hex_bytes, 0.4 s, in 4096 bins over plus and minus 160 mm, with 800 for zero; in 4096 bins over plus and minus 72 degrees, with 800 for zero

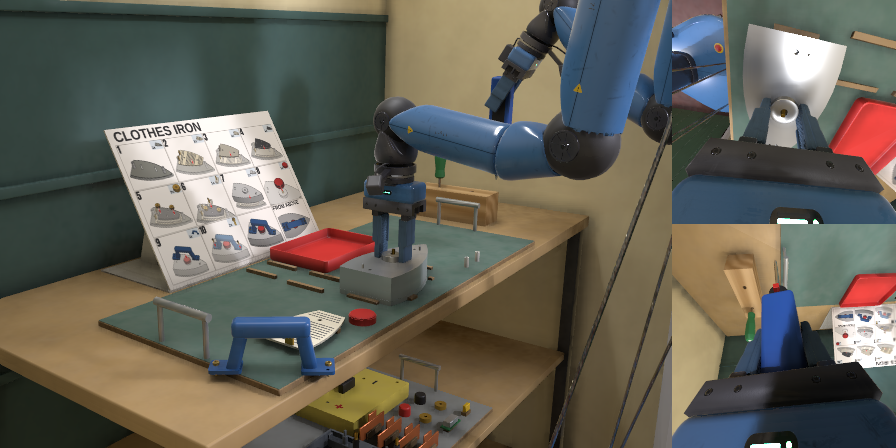R 340 138 1528, -45 86 22, -44 0 -90, 46. L 99 357 1164, 0 100 0, -81 0 59, 37. Base. Camera 427, 0 26 97, 100 -1 0

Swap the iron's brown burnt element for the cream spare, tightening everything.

8008008008008008009D9800803724800800800FFF800800800
